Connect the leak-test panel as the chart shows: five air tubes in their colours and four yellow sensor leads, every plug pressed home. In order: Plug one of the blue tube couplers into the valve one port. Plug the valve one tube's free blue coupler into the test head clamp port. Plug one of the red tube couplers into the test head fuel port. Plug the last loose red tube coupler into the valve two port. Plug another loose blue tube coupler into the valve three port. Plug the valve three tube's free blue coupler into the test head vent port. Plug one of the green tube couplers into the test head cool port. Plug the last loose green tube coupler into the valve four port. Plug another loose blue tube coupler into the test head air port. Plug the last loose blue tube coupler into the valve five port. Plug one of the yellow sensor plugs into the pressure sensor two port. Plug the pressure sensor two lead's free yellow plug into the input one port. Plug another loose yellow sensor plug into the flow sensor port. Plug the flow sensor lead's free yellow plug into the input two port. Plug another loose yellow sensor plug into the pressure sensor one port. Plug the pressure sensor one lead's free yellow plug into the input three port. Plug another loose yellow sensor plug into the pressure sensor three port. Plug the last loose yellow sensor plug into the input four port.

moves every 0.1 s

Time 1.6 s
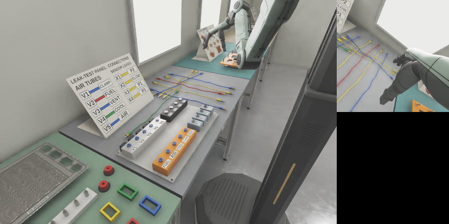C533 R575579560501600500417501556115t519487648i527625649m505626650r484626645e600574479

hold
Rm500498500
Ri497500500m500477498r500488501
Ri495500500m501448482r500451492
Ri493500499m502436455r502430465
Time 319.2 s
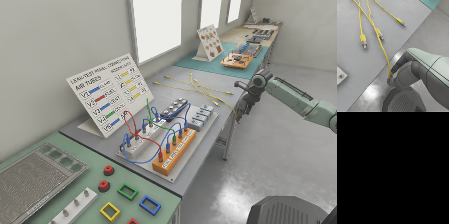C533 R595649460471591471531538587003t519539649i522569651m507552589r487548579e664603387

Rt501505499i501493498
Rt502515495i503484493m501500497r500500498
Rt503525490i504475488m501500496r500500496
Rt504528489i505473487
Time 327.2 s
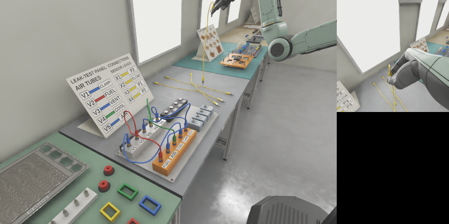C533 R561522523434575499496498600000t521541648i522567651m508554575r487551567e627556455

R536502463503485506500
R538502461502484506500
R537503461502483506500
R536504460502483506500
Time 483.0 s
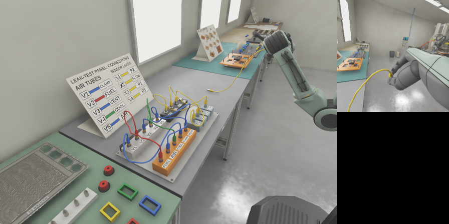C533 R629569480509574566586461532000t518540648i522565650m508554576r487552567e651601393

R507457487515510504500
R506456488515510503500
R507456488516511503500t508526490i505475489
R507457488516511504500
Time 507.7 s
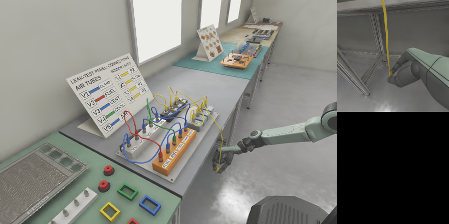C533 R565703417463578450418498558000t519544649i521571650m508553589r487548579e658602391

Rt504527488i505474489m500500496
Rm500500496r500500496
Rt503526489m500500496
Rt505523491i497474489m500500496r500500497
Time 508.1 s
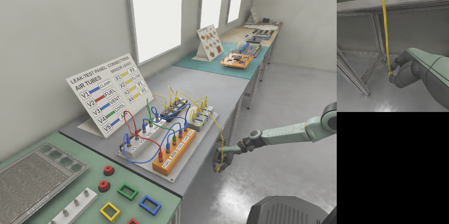C533 R565703417463578450418498558000t516549647i531570650m508553584r487548574e658602391

Rt509522491i495474488m500500496r500501497
hold
Rt513524490i503475489m500500496r500501497
hold
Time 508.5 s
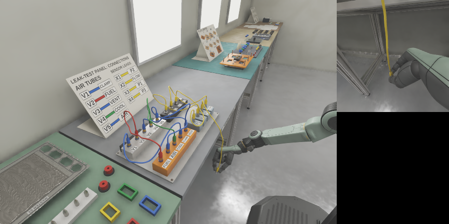C533 R565703417463578450418498558000t517546648i522571650m508553579r487549571e658602391

Rt509525490m500501497r500501497
hold
hold
R506486497498496501500r500501499
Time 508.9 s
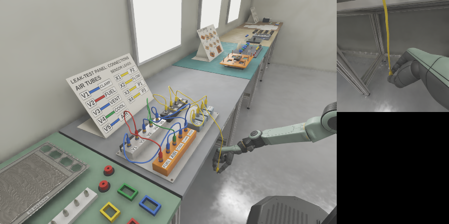C533 R565703417463578450418498558000t521545648i522571650m508554576r487550568e658602391

R512471493496490502500
R517462491494487502500
R519457489493485502500
R520455488492484502500
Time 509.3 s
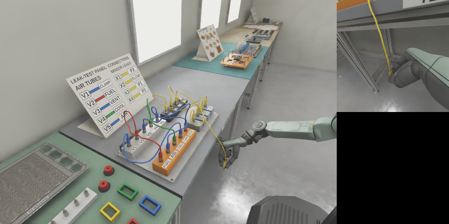C533 R572687413470573439409498542000t521545648i522571650m508554576r487551567e666603384

R519455488491484502500
R519454488491484501500
R519454488491483501500
R517453490492484501500
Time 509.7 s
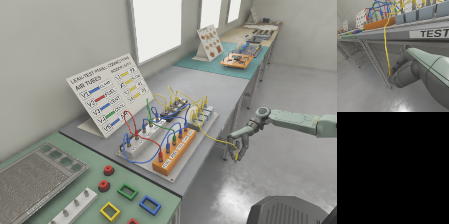C533 R580670407482566427403500523000t521545648i522571650m508554576r487551567e668603382

R513451493493487500500
R504450499t504525489m500500499
R495449505
R488449511500503500500
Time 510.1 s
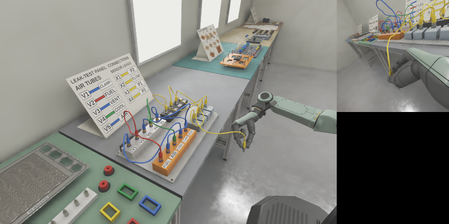C533 R584645406493561421400500509000t521545648i522571650m508554576r487551567e669603382

R483451515502507500500
R482452516503508499500
R482452516504508499500
R482452516504508500500
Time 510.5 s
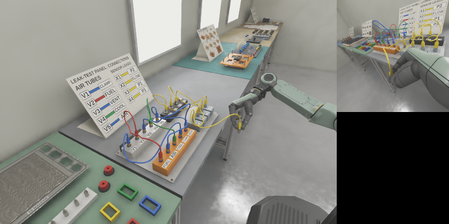C533 R576624413485566426402501521000t521545648i522571650m508554575r487551567e667603384

R481452516503509500500
R482453515503509499500
R482453515504509499500
R482453515504509499500
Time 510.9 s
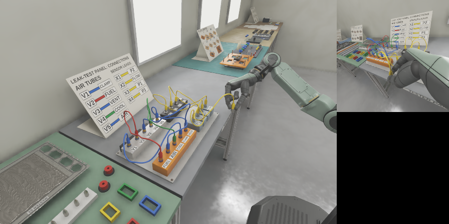C533 R568602421476570433406501535000t521545648i522571650m508554575r487551567e661602391

R481453515504508499500
R481454516504508499500
R480456519503508499500
R477462525503507499500
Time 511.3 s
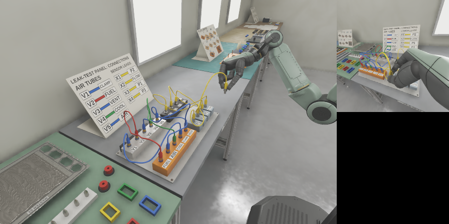C533 R559582429470575441411501546000t521545648i522571650m508554575r487551567e649598403

R473470531503506499500
R470482536501504499500t503525490i504474489
R469493540501502500500
R469501542501501500500
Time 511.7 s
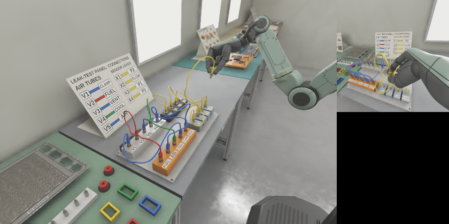C533 R546573445468576444414501551000t518547647i532569650m508554575r487551567e636590417

R470506543t507524491i494475488
R472513543501502500500t511523491i492475487
R476520541501503499500t510522492i494478490
R480529538501504498500
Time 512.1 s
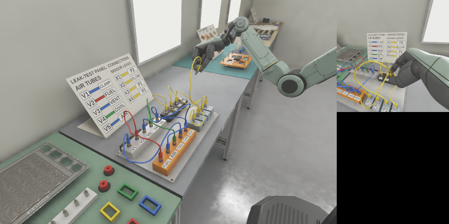C533 R534578464468577444415503552000t512548647i527568650m508554575r487551567e629582427

R483535535501505498500
R486539533501506498500
R488542532501506497500t510522491
R489541529501505497500
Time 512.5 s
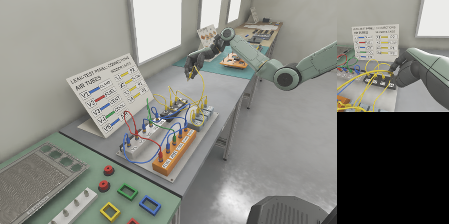C533 R528595479468578446419507558000t512549647i529568650m508554575r487551567e626577432

R491537525501505497500
R494528519501504498500
R497518511501503499500
R499509504
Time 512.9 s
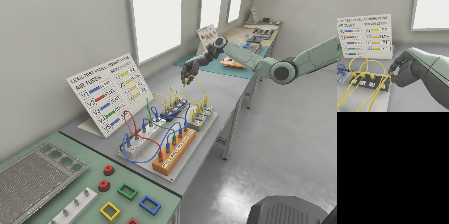C533 R525607488468579447422510562000t510550646i529568650m508554575r487551567e624573436

hold
hold
hold
hold
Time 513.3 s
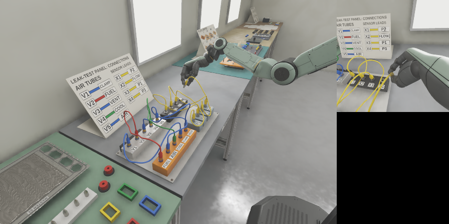C533 R525607488468579448422509562000t510550646i529568650m508554575r487551567e624573436

hold
R500500500500500499500
hold
hold
hold
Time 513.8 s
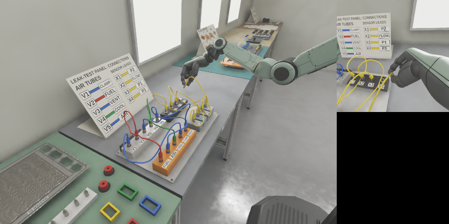C533 R525608488469580448422510562000t510550646i529568650m508554575r487551567e624573436

Rt511517494i497480491
Rt510513496i496484493
Rt510510497i496487494
Rt510509498i498488495
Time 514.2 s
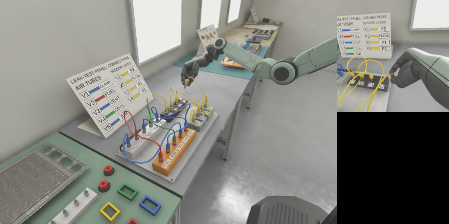C533 R525608488469580448422510562000t510547647i524569650m508554575r487551567e624573436

Rt509510498i500489496
Rt507510498i500490497
Rt505510498i500491497
Rt504509497
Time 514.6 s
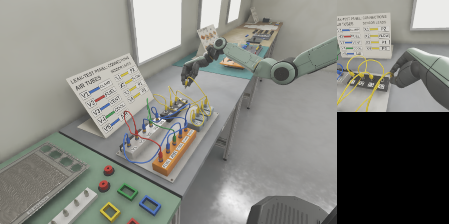C533 R525608488469580448422510562000t512545648i523569650m508554575r487551567e624573436

Rt504508498i500492498
Rt504507498i500494498
Rt505506498i500495498
Rt506506499m500500501r500500501
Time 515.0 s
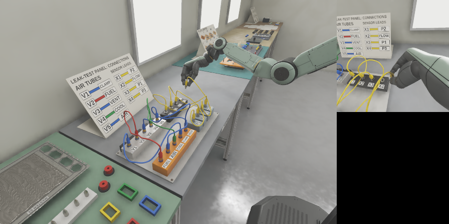C533 R525608488469580448422510562000t512544648i522570650m508554575r487551567e624573436

Rt506505499i501496499m500500502
Rm500500503r500500502
Ri500496499r500499502
Ri500496499m500500502r500499502
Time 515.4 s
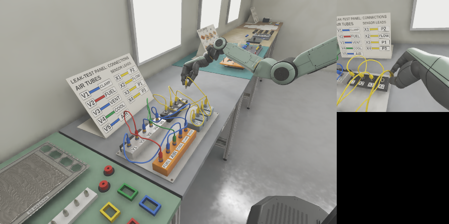C533 R525608488469580448422510562000t514544648i522570650m508554578r487551569e624573436

hold
R499500498t503507498i501494498m500499502r500500502
R491503490498500500500t502511497i502490497m500500501r500500501
R483506481496501499500t502513496i502487496m500500499r500501499
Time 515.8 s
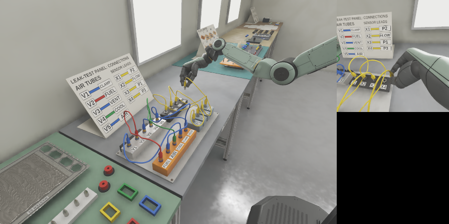C533 R522608485469578446423512562000t514544648i523570650m508553580r487550571e623573435

R481510478495501498500t501513496m500501497r500501497
R483513481496500499500
R491517489498500500500i501489496m500500498
R497517496
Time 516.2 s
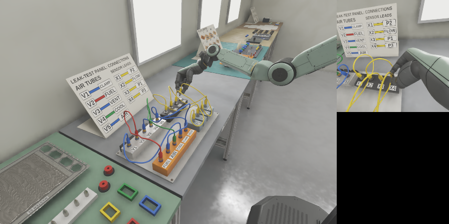C533 R516615478470576443423516562000t510545647i523569650m508554577r487551568e619572433

R500511499
hold
hold
hold
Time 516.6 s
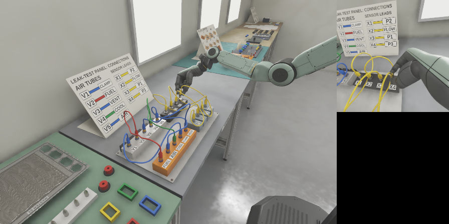C533 R516617478469576443423515562000t510545647i523569650m508554576r487551568e619573432

R498501501497500493500
R496502501495500487500
R496500501497499491500
R499500499
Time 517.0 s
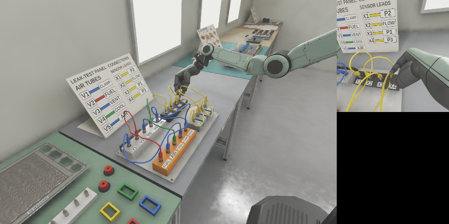C533 R515617478479576439425528560000t510545647i523569650m508554576r487551568e614566436

R501499499
hold
hold
hold
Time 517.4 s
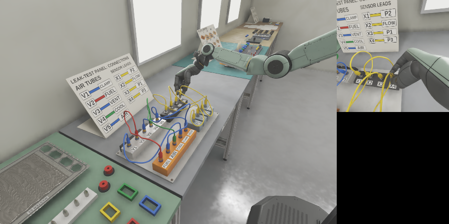C533 R515617478479576439425528560000t510545647i523569650m508554576r487551568e614566436

hold
R500501500
R500502500
R500503500
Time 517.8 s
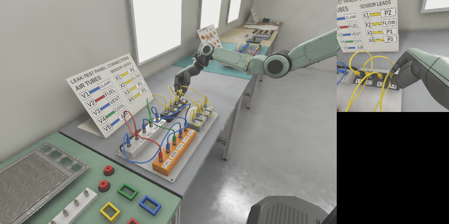C533 R515618478479576439425528560000t510545647i523569650m508554576r487551568e614565436

R500504500
R500505500
R500505500
R500506499
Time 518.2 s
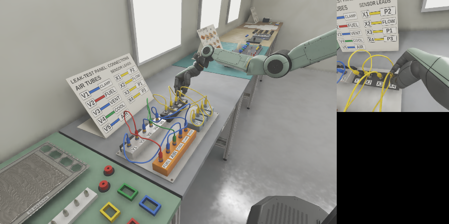C533 R515619478479576439425528560000t510545647i523568650m508554576r487551568e614565436

R500507499
R500507500
R500500500
hold
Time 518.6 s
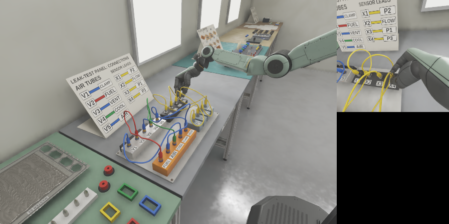C533 R515620478479576439425528560000t510545647i523568649m508554576r487551568e614565436

hold
hold
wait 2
Rt505515496i502487495r500500499
Rt505519494i502483493
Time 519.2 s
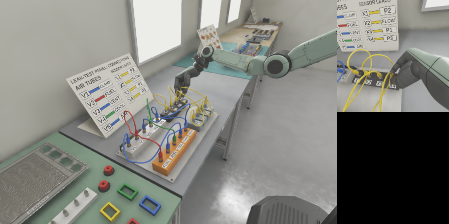C533 R515620478479576439425528560000t510545647i523568649m508554576r487551568e614566436

Rt505520494
Ri502483493
Rt505519494i503482493m500501499
hold
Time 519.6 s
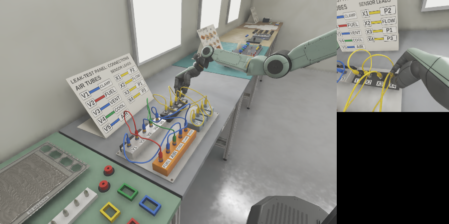C533 R515620478479576439425528560000t509545647i522568649m508554576r487551567e614566436

R500501500t504519494
R500504500
R500507500
R500510500
